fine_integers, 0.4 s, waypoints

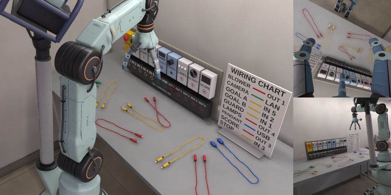R 322 127 451, 0 0 -100, 0 100 0, 142, tips 0 -82 147, 71 41 147, -71 41 147. Base. Camera -244 -729 1044, 45 67 -59, 83 -56 -1
32175,12693,45089,3,31415,9,14210,0,-8181,14668,7074,4071,14674,-7073,4071,14675,0,0,0

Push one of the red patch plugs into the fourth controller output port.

32108,12750,45088,7,31415,-2,14210,0,-8180,14669,7073,4070,14675,-7073,4070,14675,1912,-2971,-1
